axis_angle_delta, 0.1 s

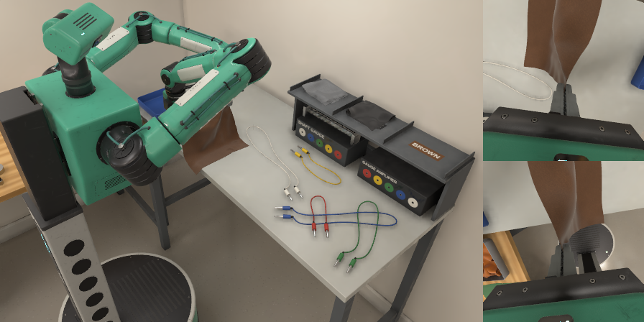R 391 80 1007, 2 9 -100, -1 -100 -10, 2. L 628 76 1004, -5 8 -100, -1 100 8, 2. Base. Camera -242 -1069 1891, 49 60 -64, 77 -63 0

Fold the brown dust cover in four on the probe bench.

right position: -0.1 1.4 -1.3; rotation: 0.85 -0.45 -0.27 0.2; gripper: 0.0
left position: 0.0 1.4 -1.3; rotation: 0.41 -0.56 -0.72 0.1; gripper: 0.0
base: 0.0 0.0 0.0
